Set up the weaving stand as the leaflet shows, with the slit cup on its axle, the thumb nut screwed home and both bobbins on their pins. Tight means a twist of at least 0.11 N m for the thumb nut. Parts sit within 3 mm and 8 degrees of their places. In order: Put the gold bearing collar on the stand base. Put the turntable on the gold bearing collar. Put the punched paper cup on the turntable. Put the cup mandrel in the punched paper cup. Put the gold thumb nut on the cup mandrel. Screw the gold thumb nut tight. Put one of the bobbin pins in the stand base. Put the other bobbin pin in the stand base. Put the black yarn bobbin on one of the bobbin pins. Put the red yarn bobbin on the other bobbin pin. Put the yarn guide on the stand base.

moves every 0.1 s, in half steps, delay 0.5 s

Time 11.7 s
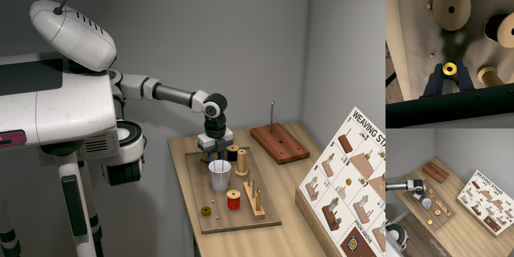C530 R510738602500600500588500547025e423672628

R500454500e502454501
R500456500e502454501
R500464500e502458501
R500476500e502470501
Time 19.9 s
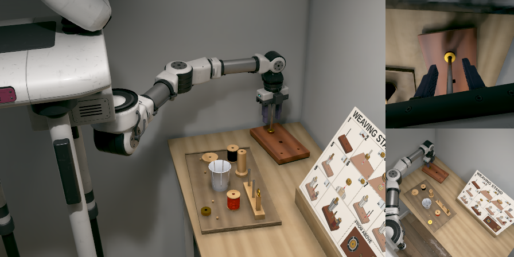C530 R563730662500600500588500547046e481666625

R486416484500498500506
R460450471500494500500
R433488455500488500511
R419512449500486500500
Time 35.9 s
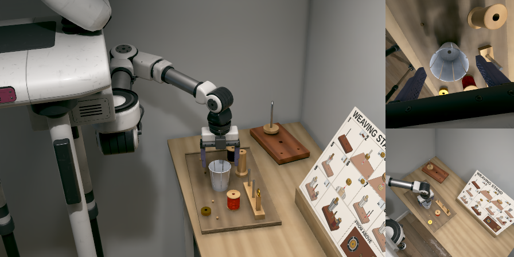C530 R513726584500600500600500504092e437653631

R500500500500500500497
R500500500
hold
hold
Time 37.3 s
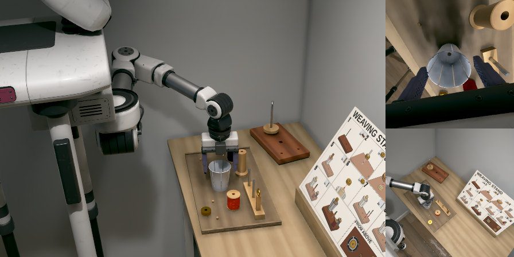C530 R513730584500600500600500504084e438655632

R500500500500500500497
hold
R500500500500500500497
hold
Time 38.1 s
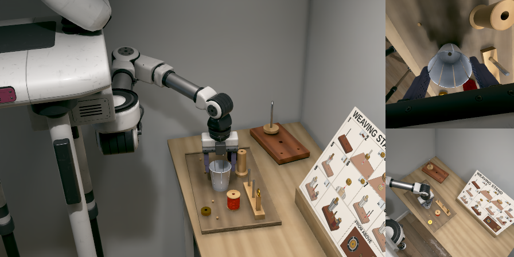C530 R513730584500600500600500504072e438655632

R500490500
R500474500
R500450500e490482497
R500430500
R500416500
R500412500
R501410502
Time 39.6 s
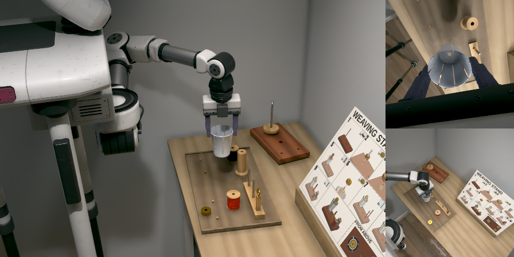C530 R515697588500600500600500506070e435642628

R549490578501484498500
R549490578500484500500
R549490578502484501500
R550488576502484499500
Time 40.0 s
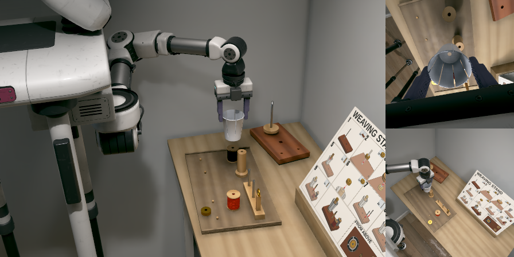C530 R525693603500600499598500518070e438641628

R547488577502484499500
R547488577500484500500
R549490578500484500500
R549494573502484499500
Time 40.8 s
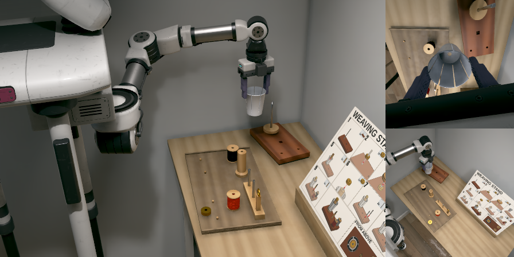C530 R545688635499600499592501540070e455641628

R533508548
R531508546
R528508541
R521506530
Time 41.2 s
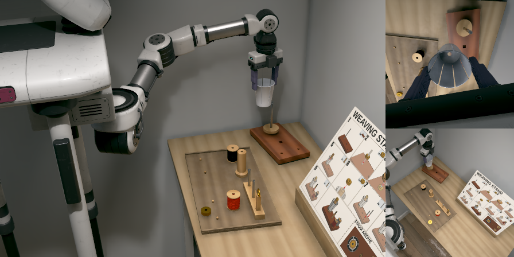C530 R554688648500600499588501547070e467643626

R513506520502498501500
hold
hold
hold
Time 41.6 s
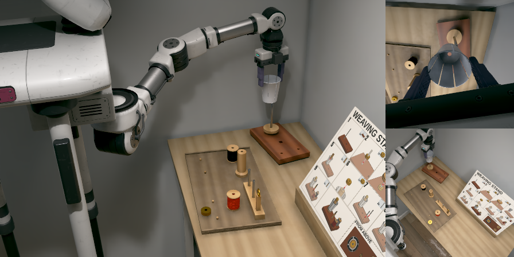C530 R560689658500600499588500547070e478645623

R502502501
R502504501
R502510501
R502514501
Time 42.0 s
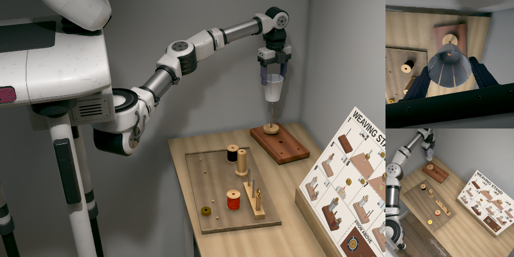C530 R563690662500600500588500547070e485647620

R500516500
R500514500
R500512500
R500512500
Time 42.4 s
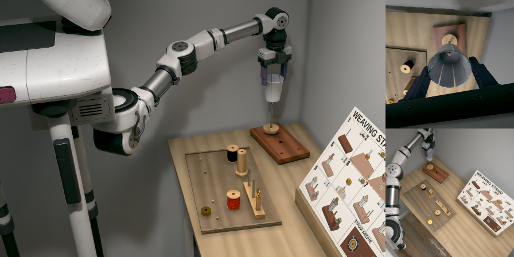C530 R563691662500600500588500547070e485647620

R500514500
R500512500
R500508500
R500504500
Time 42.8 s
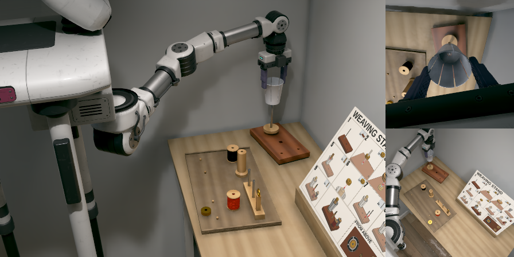C530 R563694662500600500588500547070e484648620

hold
hold
hold
R500510500
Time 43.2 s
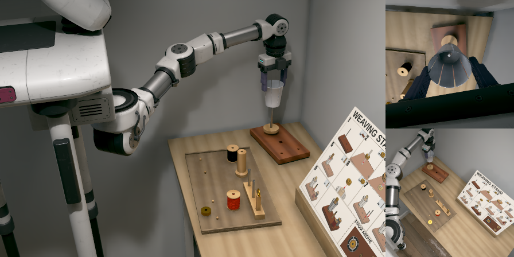C530 R563696662500600500588500547070e484650621

R500522500
R500540500
R500554500
R498566501
R498570499
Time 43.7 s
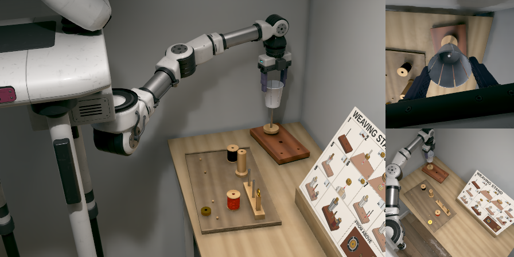C530 R563696662500600500588500547070e484650621

R498566499
R500558500
R500540500
R500524500
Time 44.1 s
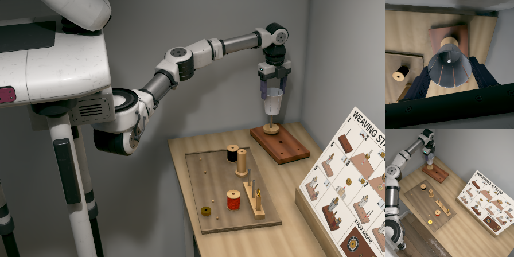C530 R563706662500600500588500547070e482653622

R500512500
R500506500
R500506500
hold
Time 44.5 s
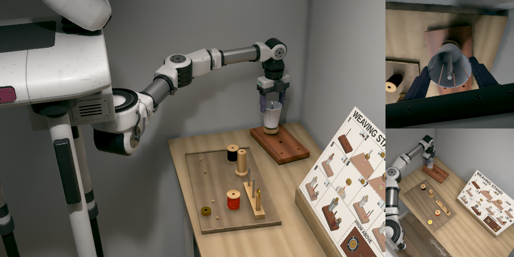C530 R563719662500600500588500547070e481660624

hold
R500506500500500500518
hold
hold
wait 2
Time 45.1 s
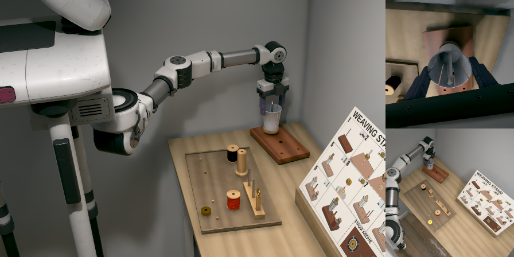C530 R563720662500600500588500547070e481661624

R500498500
hold
hold
R500484500
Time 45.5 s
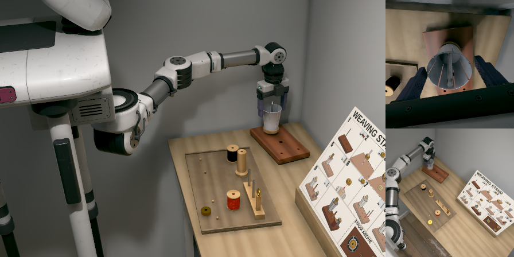C530 R563721662500600500588500548088e480662624

R500466500
R499436498
R494420490500500500497
R479432461
R463460430
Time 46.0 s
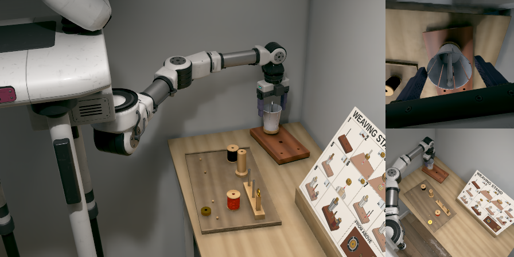C530 R563721662500600500588500547088e481662624

R454486411
R451502404498500501497
R452510402
R452510402498500501497
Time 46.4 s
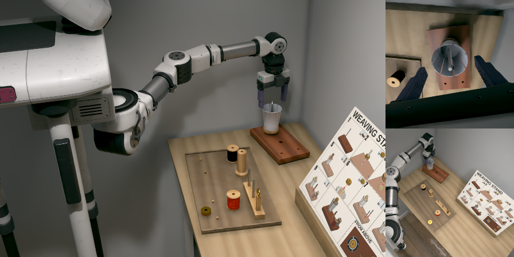C530 R562710661500600500588500547088e480656624

R452508402
R452508402498500499497
R452512402
R451516406498500499497
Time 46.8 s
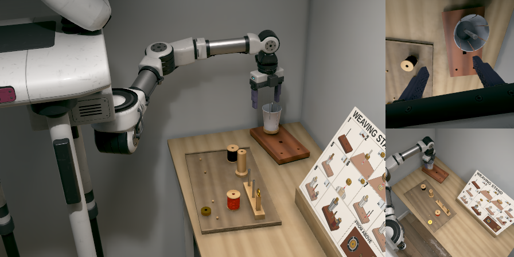C530 R554705644500600501588499547082e465651628

R457524420
R465532437498500501497
R473542447
R475544456498500501497
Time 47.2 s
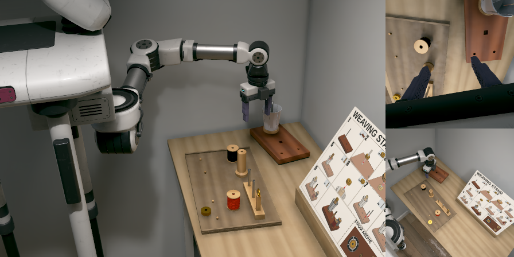C530 R544707624500600501588499547076e454648630

R482534468
R489522480500500500497
R494512490
R499504496500500500497
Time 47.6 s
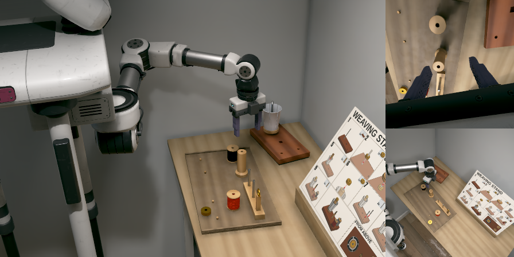C530 R535711608501600501588499547070e448648630

hold
R500500500500500500497
R500500500
R500500500500500500497
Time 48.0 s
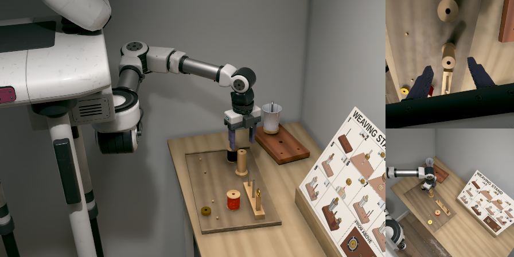C530 R531718601500600500588500547064e447651631

hold
R500500500500500500497
hold
R500500500500500500497
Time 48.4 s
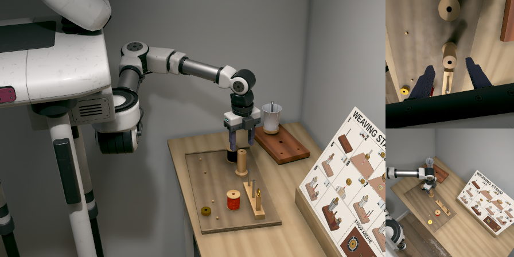C530 R531719600500600500588500547058e447651631

R500508500
R502516501
R502528501
R502538501
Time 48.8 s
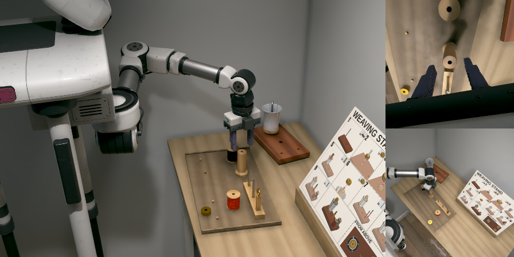C530 R531719600500600500588500547052e447651631

R501538498
R500528500
R498516499
hold
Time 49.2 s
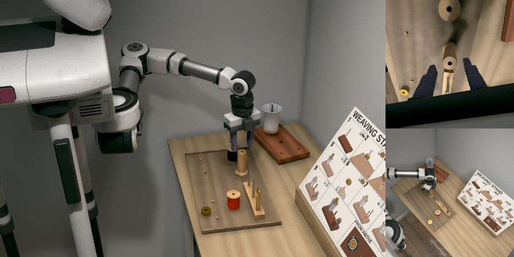C530 R531720600500600500588500547049e447652631

hold
hold
R500500500500500500497
hold
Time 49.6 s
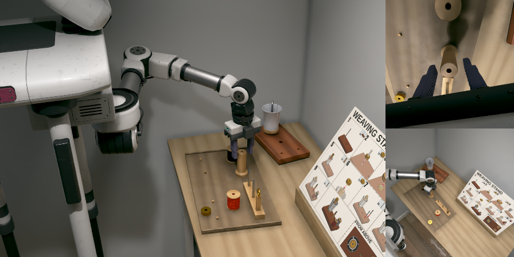C530 R531727600500600500588500547049e448655632

hold
R500500500500500500497
hold
R500500500500500500497
hold
R500500500500500500497
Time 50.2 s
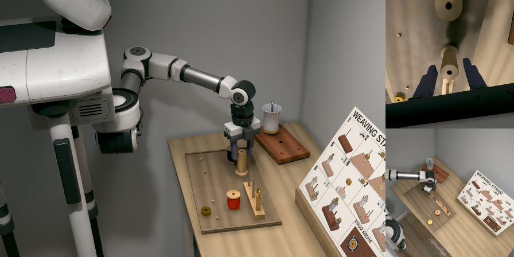C530 R531728600500600500588500547046e448655632

hold
R500500500500500500497
hold
R500500500500500500497
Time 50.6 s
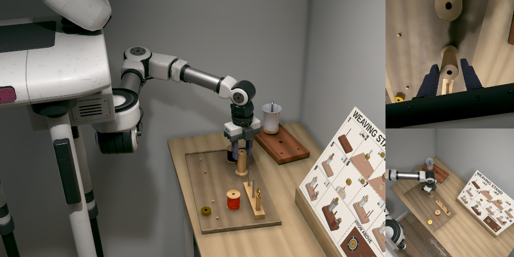C530 R531728600500600500588500547040e448655632

hold
R500500500500500500497
hold
R500500500500500500497
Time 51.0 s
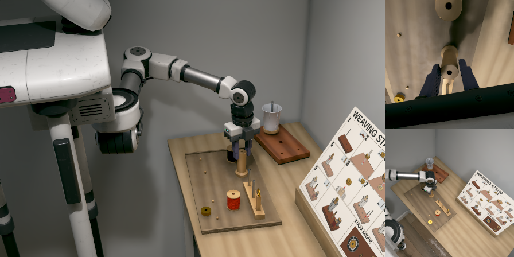C530 R531728600500600500588500547034e448655632

hold
hold
R500500500500500500497
hold
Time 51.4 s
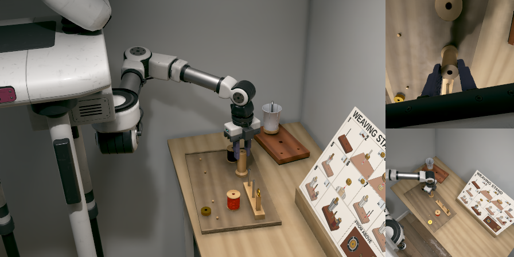C530 R531728600500600500588500547029e448655632

hold
R500488500
R502472501
R501448502
R501428502
R506416510
R511416522
R520424541
R528436557
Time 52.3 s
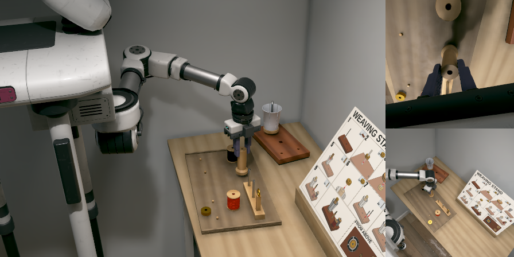C530 R531724600500600500588500547029e448654632

R534448567
R534454572
R536458574
R536458574
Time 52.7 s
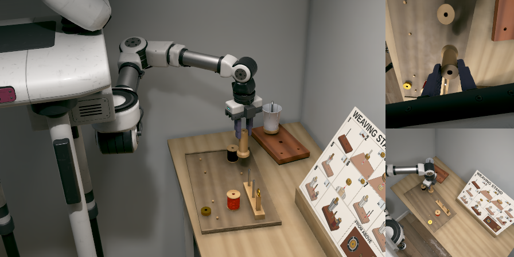C530 R533708604500600500588500547029e447647630

R538460574
R538462573
R537470570
R532478567
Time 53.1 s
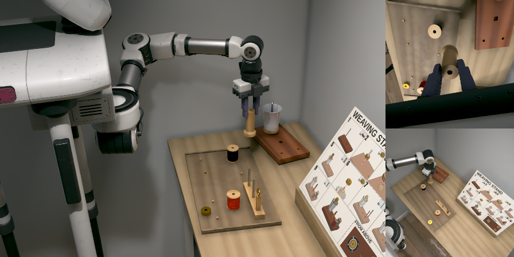C530 R540697618500600500588500547029e450643629

R529486560
R529492553
R528500549
R528502549
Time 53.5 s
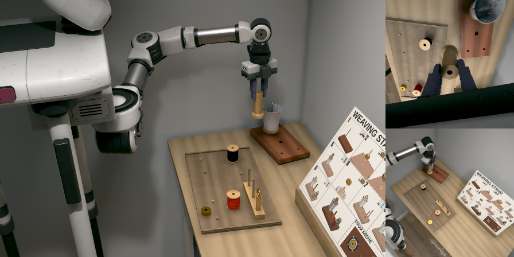C530 R548688633500600499588500547029e457642628

R528504551
R528504551
R526504549
R525504544
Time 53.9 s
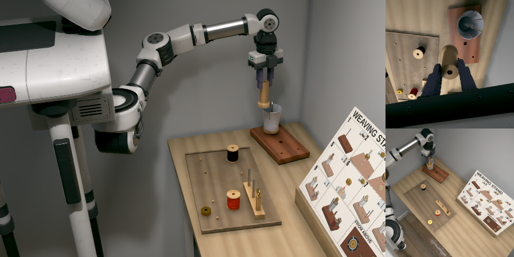C530 R554686645500600500588500547029e466642626

R518502532
R511502520
R506500510
hold
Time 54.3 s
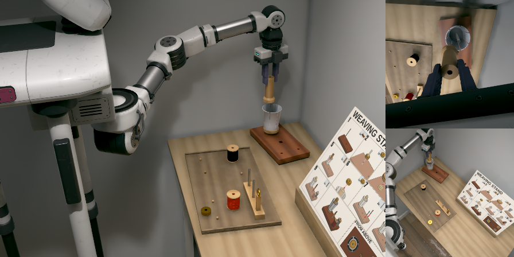C530 R559687655500600500588500547029e476644623

hold
hold
R499502502
R499506502
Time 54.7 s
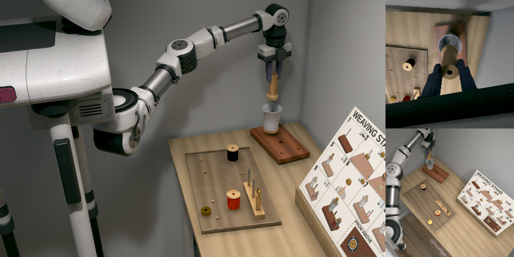C530 R563687661500600500588500547029e485646619

R499510502
R499512502
R499512502
R500510500
hold
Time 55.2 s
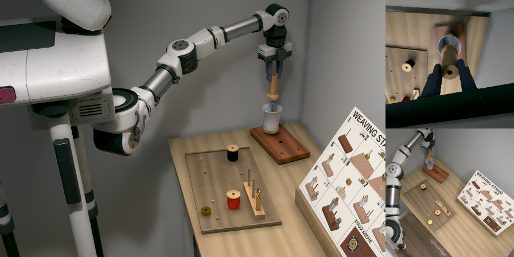C530 R563687662500600500588500547029e485646619

hold
hold
hold
R500500500
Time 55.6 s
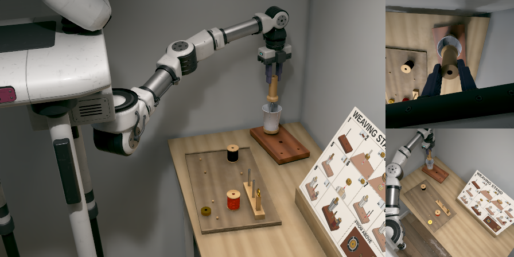C530 R563690662500600500588500547029e485647620

R501502498
R501504498
R501506498
R500508500
R500510500
R500510500
R500510500
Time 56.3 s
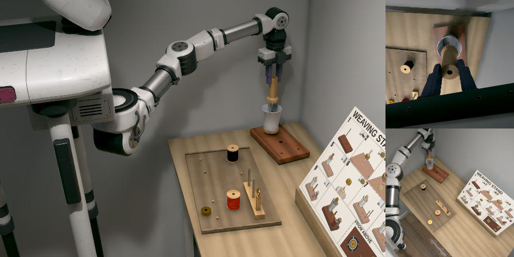C530 R563690662500600500588500547029e484647620

R500508500
R500506500
R500504500
hold
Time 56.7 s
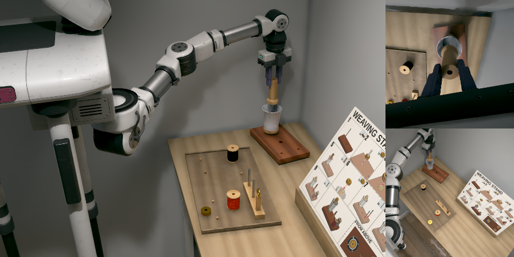C530 R563692662500600500588500547029e484648620

hold
hold
R500506500
R500516500
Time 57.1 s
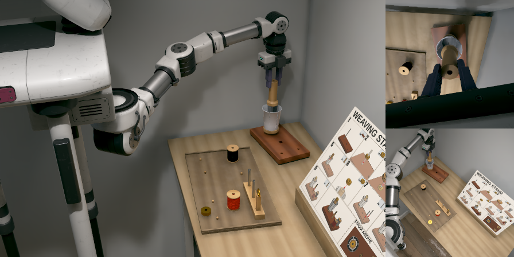C530 R563694662500600500588500547029e484649621

R500530500
R500542500
R500550500
R500550500
R500550500
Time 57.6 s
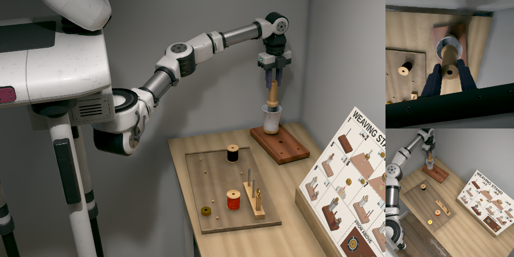C530 R563695662500600500588500547029e483649621

R500550500
R500548500
R501544498
R500530500
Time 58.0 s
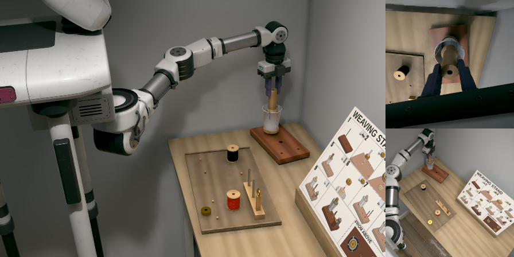C530 R563704662500600500588500547029e482653622

R500520500
R500510500
R500506500
hold
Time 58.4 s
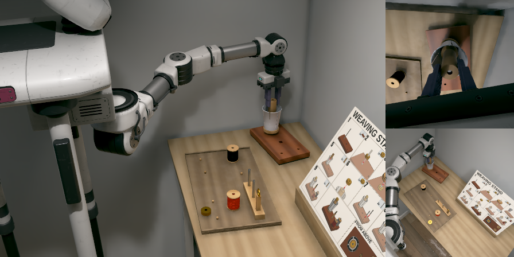C530 R563714661500600500588500547029e481658624

hold
R500504500500500500510
hold
hold
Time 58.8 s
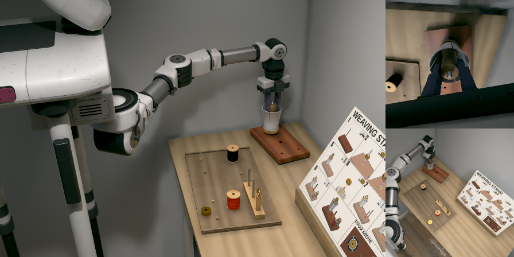C530 R563717661500600500588500547029e481660624

hold
hold
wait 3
R500488500
R500470500
